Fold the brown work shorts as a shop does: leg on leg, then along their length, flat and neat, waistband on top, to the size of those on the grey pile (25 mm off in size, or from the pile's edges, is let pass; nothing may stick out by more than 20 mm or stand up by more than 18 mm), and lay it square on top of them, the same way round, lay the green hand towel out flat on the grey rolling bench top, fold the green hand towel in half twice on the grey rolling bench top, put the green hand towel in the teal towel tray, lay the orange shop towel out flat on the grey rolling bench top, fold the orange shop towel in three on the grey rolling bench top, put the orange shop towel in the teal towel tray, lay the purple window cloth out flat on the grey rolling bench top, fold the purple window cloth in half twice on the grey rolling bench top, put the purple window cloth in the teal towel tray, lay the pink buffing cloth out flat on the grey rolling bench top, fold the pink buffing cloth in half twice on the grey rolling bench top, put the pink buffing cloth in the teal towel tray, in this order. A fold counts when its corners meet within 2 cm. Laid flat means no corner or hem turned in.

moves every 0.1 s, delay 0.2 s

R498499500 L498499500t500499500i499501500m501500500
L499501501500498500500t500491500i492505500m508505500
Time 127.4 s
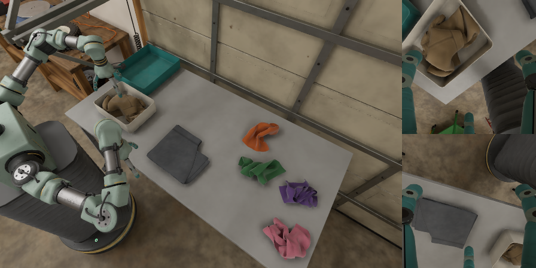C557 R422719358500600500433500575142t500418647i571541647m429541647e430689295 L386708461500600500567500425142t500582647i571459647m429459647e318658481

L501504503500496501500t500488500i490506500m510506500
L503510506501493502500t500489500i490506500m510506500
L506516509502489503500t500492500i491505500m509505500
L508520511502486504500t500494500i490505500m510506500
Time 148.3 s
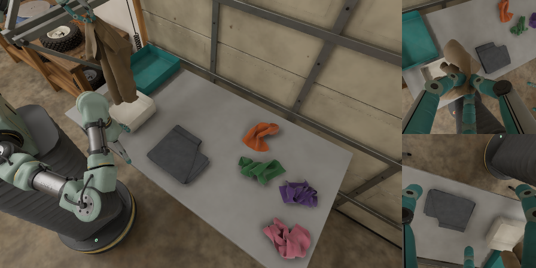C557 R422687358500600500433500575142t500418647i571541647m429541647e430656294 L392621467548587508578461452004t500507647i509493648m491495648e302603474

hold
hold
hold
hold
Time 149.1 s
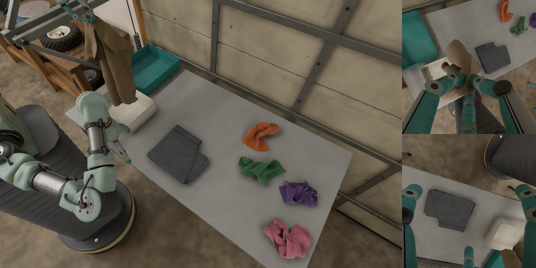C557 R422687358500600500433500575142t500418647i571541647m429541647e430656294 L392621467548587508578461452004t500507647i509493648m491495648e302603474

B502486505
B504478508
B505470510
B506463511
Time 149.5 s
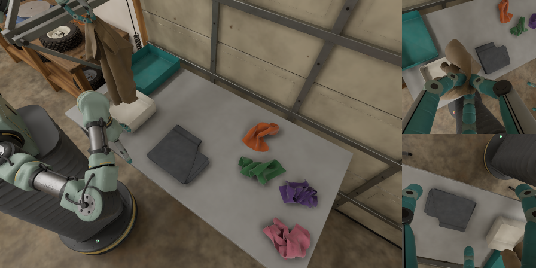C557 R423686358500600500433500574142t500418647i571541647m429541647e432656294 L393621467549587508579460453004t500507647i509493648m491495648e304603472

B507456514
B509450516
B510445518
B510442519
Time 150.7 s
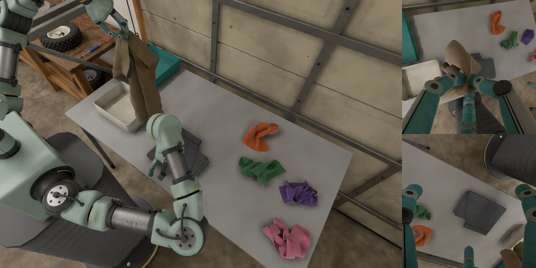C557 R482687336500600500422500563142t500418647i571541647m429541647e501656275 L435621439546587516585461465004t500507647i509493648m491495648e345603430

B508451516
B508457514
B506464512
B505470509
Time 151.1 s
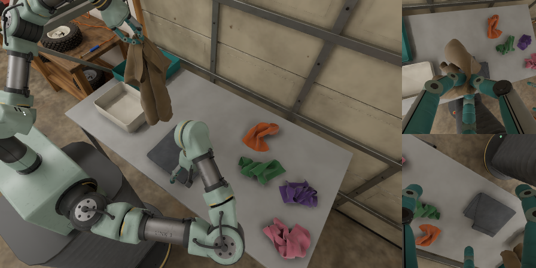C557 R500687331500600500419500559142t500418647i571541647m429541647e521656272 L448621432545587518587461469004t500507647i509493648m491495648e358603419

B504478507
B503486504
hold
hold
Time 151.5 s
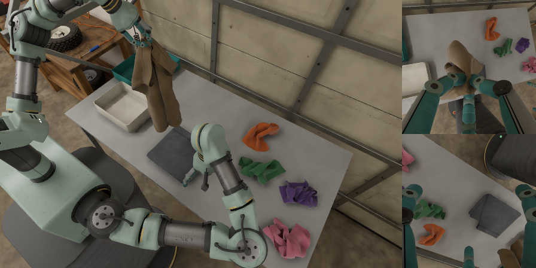C557 R508687329500600500418500557142t500418647i571541647m429541647e531656270 L455621429545587519588461471004t500507647i509493648m491495648e364603415

hold
hold
hold
hold
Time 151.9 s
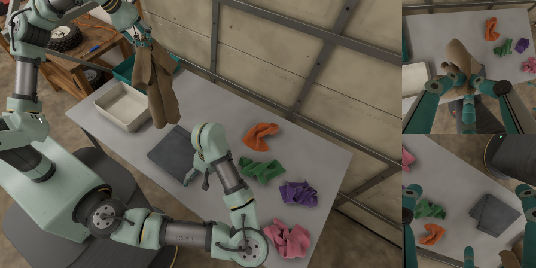C557 R507686330500600500418500557142t500418647i571541647m429541647e531656270 L453621430545587519587461471004t500507647i509493648m491495648e365603414

hold
hold
hold
hold
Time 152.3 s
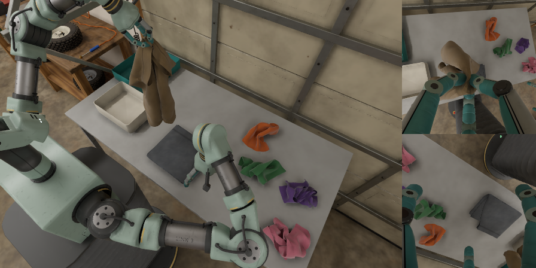C557 R509687329500600500418500557142t500418647i571541647m429541647e531656269 L455621429545587519588461471004t500507647i509493648m491495648e365603414

hold
L498498499
R499499499
hold
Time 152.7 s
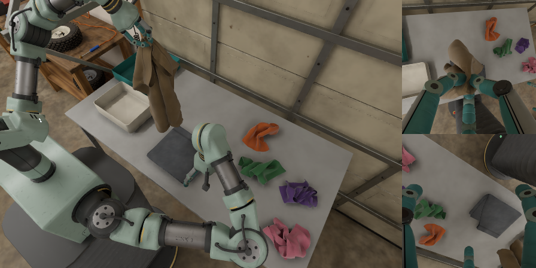C557 R508687330500600500418500557142t500418647i571541647m429541647e531656270 L454621429545587519587461471004t500507647i509493648m491495648e365603414

hold
hold
hold
hold
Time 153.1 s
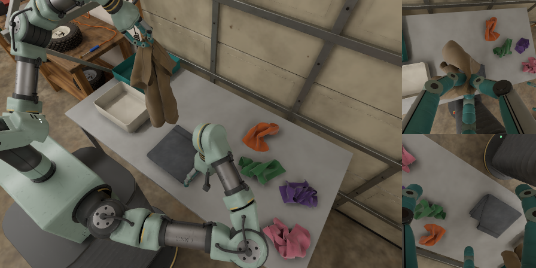C557 R508687329500600500418500557142t500418647i571541647m429541647e531656269 L455621429545587519587461471004t500507647i509493648m491495648e365603414

hold
hold
hold
hold
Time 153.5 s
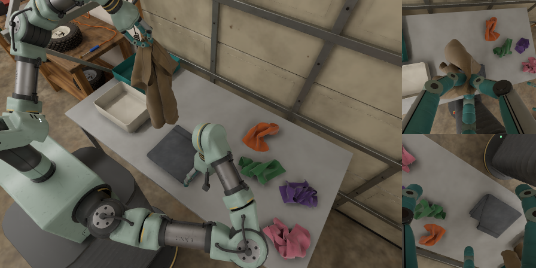C557 R508687330500600500418500557142t500418647i571541647m429541647e531656270 L454621429545587519587461471004t500507647i509493648m491495648e365603414

hold
hold
hold
hold
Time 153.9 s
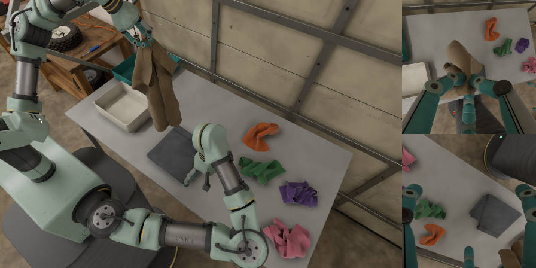C557 R508687329500600500418500557142t500418647i571541647m429541647e531656269 L454621429545587519587461471004t500507647i509493648m491495648e365603414

hold
hold
hold
hold
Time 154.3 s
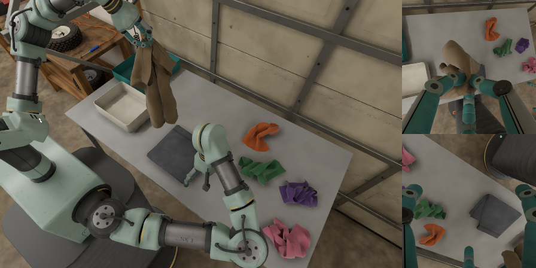C557 R508687330500600500418500557142t500418647i571541647m429541647e531656270 L454621429545587519587461471004t500507647i509493648m491495648e365603414

hold
hold
hold
hold
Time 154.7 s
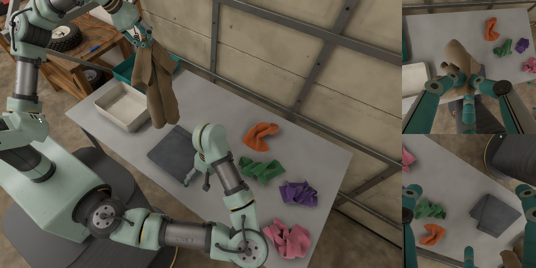C557 R508687330500600500418500557142t500418647i571541647m429541647e531656269 L454621429545587519587461471004t500507647i509493648m491495648e365603414

hold
hold
hold
hold
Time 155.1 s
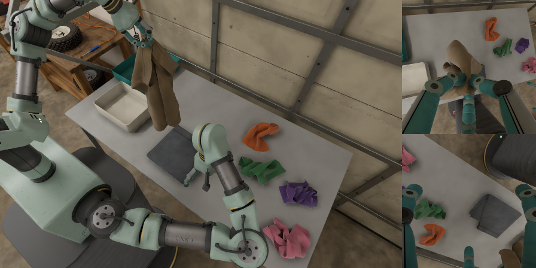C557 R508687330500600500418500557142t500418647i571541647m429541647e531656269 L454621429545587519587461471004t500507647i509493648m491495648e365603414

hold
hold
hold
hold
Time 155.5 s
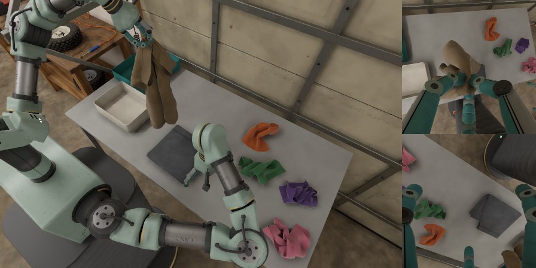C557 R508687330500600500418500557142t500418647i571541647m429541647e531656269 L454621429545587519587461471004t500507647i509493648m491495648e365603414

hold
hold
hold
hold
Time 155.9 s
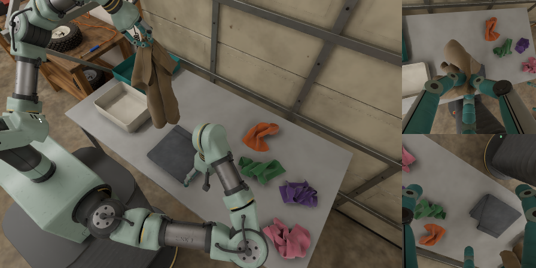C557 R508687330500600500418500557142t500418647i571541647m429541647e531656269 L454621429545587519587461471004t500507647i509493648m491495648e365603414

hold
hold
hold
hold
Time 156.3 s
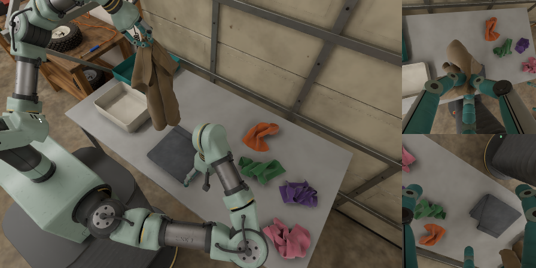C557 R508687330500600500418500557142t500418647i571541647m429541647e531656269 L454621429545587519587461471004t500507647i509493648m491495648e365603414

hold
hold
hold
hold
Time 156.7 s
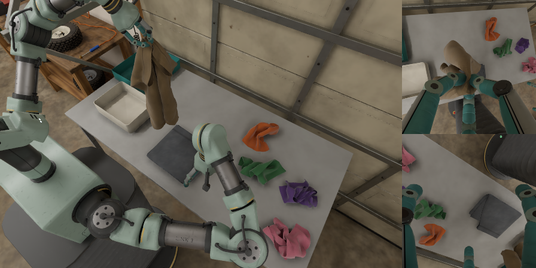C557 R508687330500600500418500557142t500418647i571541647m429541647e531656269 L454621429545587519587461471004t500507647i509493648m491495648e365603414

hold
hold
hold
hold
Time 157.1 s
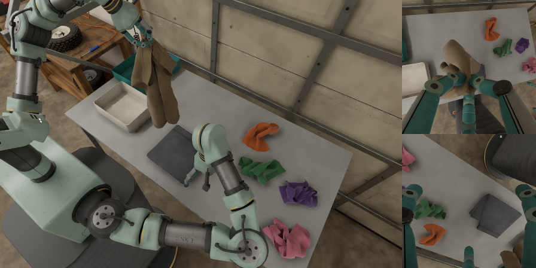C557 R508687330500600500418500557142t500418647i571541647m429541647e531656269 L454621429545587519587461471004t500507647i509493648m491495648e365603414

hold
hold
hold
hold
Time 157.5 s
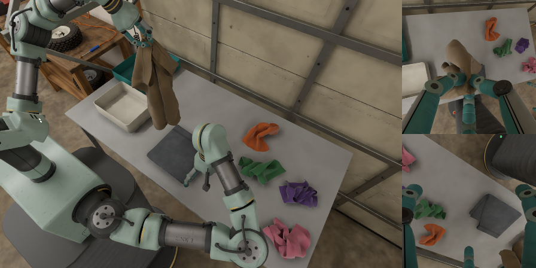C557 R508687330500600500418500557142t500418647i571541647m429541647e531656269 L454621429545587519587461471004t500507647i509493648m491495648e365603414

hold
hold
hold
hold
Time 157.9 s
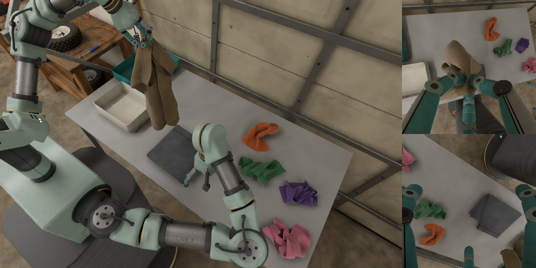C557 R508687330500600500418500557142t500418647i571541647m429541647e531656269 L454621429545587519587461471004t500507647i509493648m491495648e365603414

hold
hold
hold
hold
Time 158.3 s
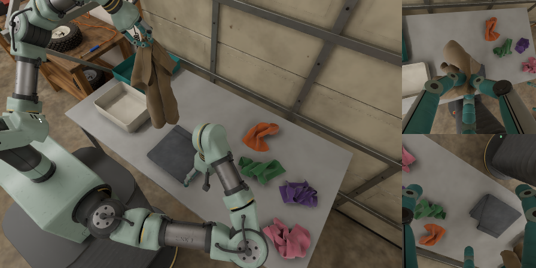C557 R508687330500600500418500557142t500418647i571541647m429541647e531656269 L454621429545587519587461471004t500507647i509493648m491495648e365603414

hold
hold
hold
hold
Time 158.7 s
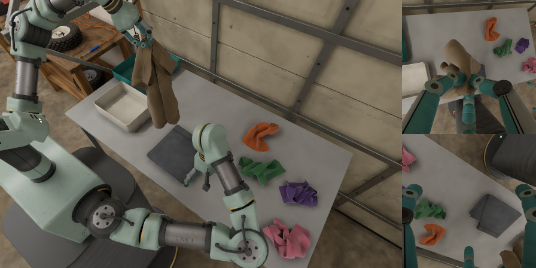C557 R508687330500600500418500557142t500418647i571541647m429541647e531656269 L454621429545587519587461471004t500507647i509493648m491495648e365603414

hold
hold
hold
hold
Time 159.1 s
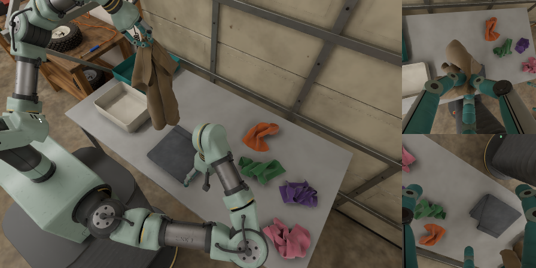C557 R508687330500600500418500557142t500418647i571541647m429541647e531656269 L454621429545587519587461471004t500507647i509493648m491495648e365603414

hold
hold
hold
hold
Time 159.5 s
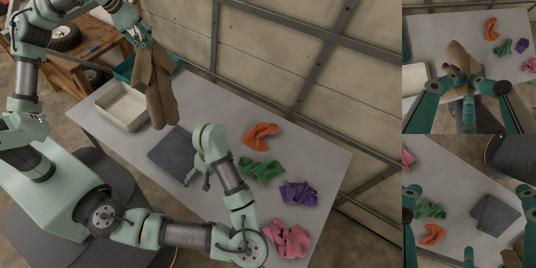C557 R508687330500600500418500557142t500418647i571541647m429541647e531656269 L454621429545587519587461471004t500507647i509493648m491495648e365603414

hold
hold
hold
hold
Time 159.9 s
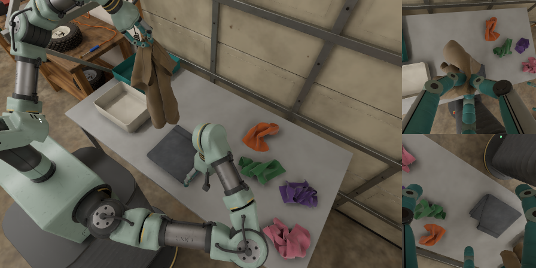C557 R508687330500600500418500557142t500418647i571541647m429541647e531656269 L454621429545587519587461471004t500507647i509493648m491495648e365603414

hold
hold
hold
hold
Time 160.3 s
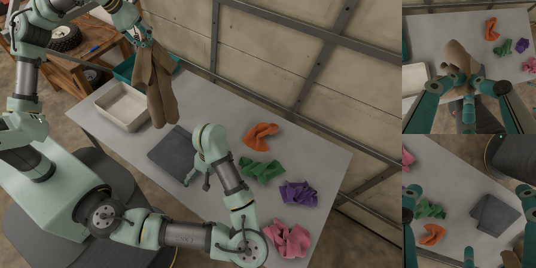C557 R508687330500600500418500557142t500418647i571541647m429541647e531656269 L454621429545587519587461471004t500507647i509493648m491495648e365603414

hold
hold
hold
hold
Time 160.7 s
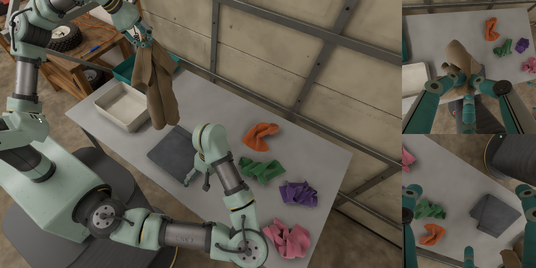C557 R508687330500600500418500557142t500418647i571541647m429541647e531656269 L454621429545587519587461471004t500507647i509493648m491495648e365603414

hold
hold
hold
hold
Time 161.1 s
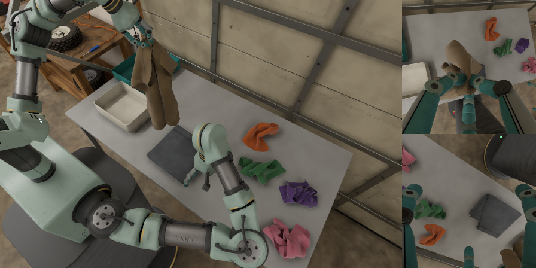C557 R508687330500600500418500557142t500418647i571541647m429541647e531656269 L454621429545587519587461471004t500507647i509493648m491495648e365603414

hold
hold
hold
hold
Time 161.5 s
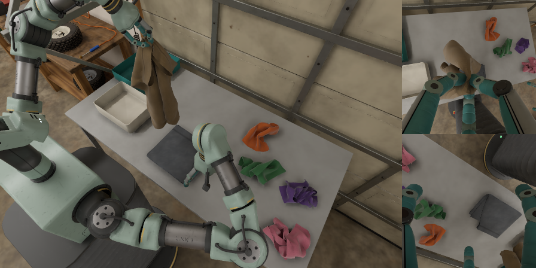C557 R508687330500600500418500557142t500418647i571541647m429541647e531656269 L454621429545587519587461471004t500507647i509493648m491495648e365603414

hold
R496497504502498499500t500502500i499499500m501499500
R494494509505496498500t500510500i492495500m508495500
R490491516508494497500t500512500i490494500m510494500
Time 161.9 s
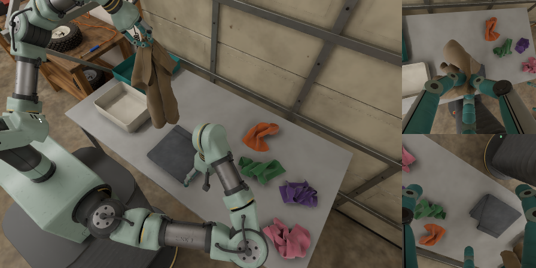C557 R508687330500600501418500557142t500419647i571541647m429541647e531656270 L454621429545587519587461471004t500507647i509493648m491495648e365603414

R487488520510492496500t500510500i491495500m509495500
R485485525512490495500t500507499i491495499m509495499
R485483527514488494500t500506500i491495500m509495500
R485482530515487494500t500505500i490495500m510495500
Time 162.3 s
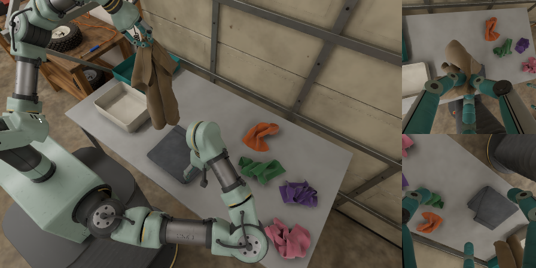C557 R505684336503599510414498550123t500431647i560534647m440534647e531656273 L454621429545587519587461471004t500507647i509493648m491495648e365603414

R485482531515487494500t500506500i490494500m510494500
R485482531515487494500t500507500i490494500m510494500
R486482529515488494500t500508500i490494500m510494500
R485482528515488494500t500508500i490494500m510494500
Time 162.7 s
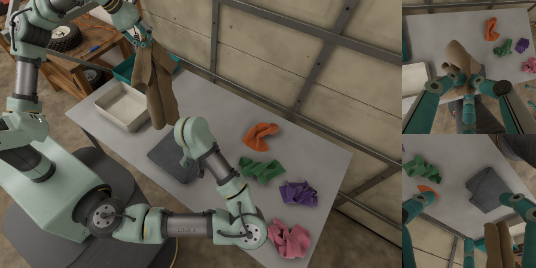C557 R500677349508595531406497533096t500439647i547527647m453527647e532655282 L454621429545587519587461471004t500507647i509493648m491495648e365603414

R485482528515488494500t500508500i490494500m510494500
R484483529515487494500t500508500i496498500m504498500
R484484529515487494500t500508500i496498500m504498500
R485485530515487494500t500511500
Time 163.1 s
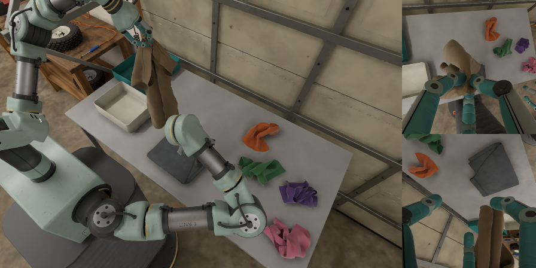C557 R495671360508586550402499518074t500449647i536521647m464521647e532656289 L454621429545587519587461471004t500507647i509493648m491495648e365603414

R486485530515488494500t500508499i488493497m512493497
R485484531515488494500t500502500i499499500m501499500
R485483531515488494500t500505499i494497499m506497499
R485482531515487494500t500502500i504503501m496503501
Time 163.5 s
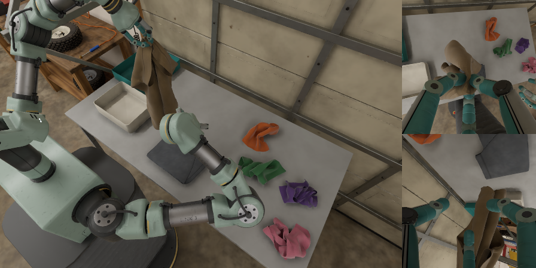C557 R490666370505577564400504504058t500459646i530517646m470517646e532658294 L454621429545587519587461471004t500507647i509493648m491495648e365603414

R487482530515487493500
R488483530515488494500
R488483531515488494500
R487484532515488494500
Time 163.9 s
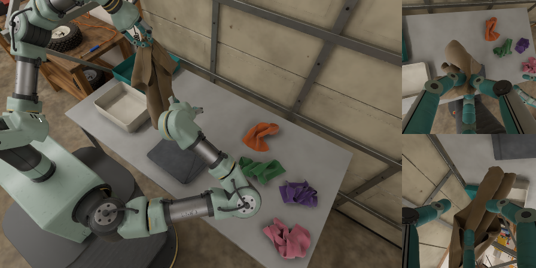C557 R485659384499562579402513488061t500461646i533519646m467519646e531662302 L454621429545587519587461471004t500507647i509493648m491495648e365603414

R487483532515487494500i501500500m499500500
R487483532515488494500
R487484531515488494500
R485485529514489494500
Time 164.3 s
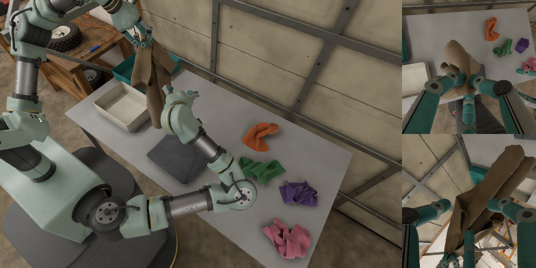C557 R481653396489547588406524476062t500461646i534519646m466520646e529668309 L454621429545587519587461471004t500507647i509493648m491495648e365603414

R485487525513489495500
R488490519511491496500
R492493513508494497500
R496495507
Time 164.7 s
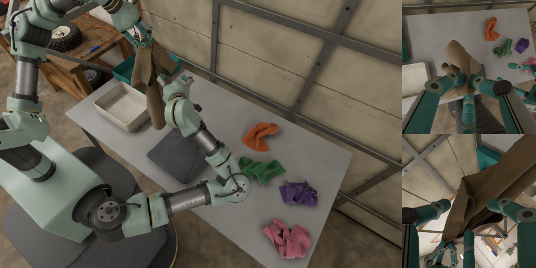C557 R476648405480534592411533469062t500461646i534519646m466519646e527672314 L454621429545587519587461471004t500507647i509493648m491495648e365603414

R497497502502499499500
hold
hold
hold
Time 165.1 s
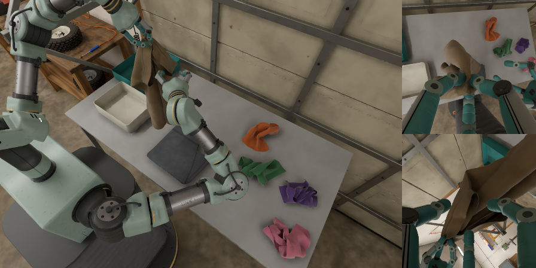C557 R475647408478530593413537467062t500461646i534519646m466519646e525675317 L454621429545587519587461471004t500507647i509493648m491495648e365603414

hold
hold
R498498499
R497497498
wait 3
